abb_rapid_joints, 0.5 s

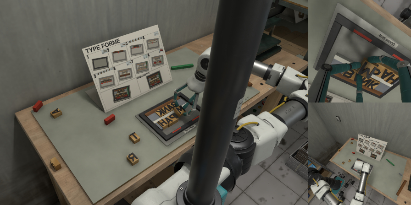R joints 85 102 -79 116 -87 78 104, 398 -449 66, 23 7 -97, -1 100 7, 26, tips 0 -3 199, 25 14 199, -23 13 199. Torso joints 317. Base. Camera -117 242 854, 53 -52 -67, -66 -75 5
MoveAbsJ [85.0,101.7,-78.9,115.9,-86.9,77.5,104.4], vmax, fine, tool0;
g_MoveTo 26.2;
Set_thumb [0.0,-3.3,198.8];
Set_index [25.4,14.2,199.2];
Set_middle [-22.9,12.6,199.1];
Set_torso [317.3];
Set_base [0.0,0.0,0.0];

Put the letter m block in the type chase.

MoveAbsJ [83.4,102.7,-81.6,114.7,-85.3,72.8,100.9], vmax, fine, tool0;
g_MoveTo 11.3;
Set_thumb [0.0,-1.2,197.9];
Set_index [14.4,11.9,197.0];
Set_middle [-12.3,10.4,196.8];
Set_base [0.0,-0.1,0.0];
